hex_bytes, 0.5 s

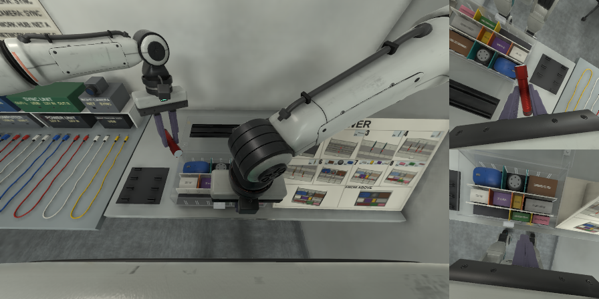R 40 403 124, 0 100 5, 100 0 -1, 0. L -180 375 330, -8 98 -18, -81 -17 -56, 25. Base. Head 0 52. Camera 517, 0 79 62, 100 0 0

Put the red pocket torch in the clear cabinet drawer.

800800800800800800F6EAA381D7C66C0939425DBC800800800800800
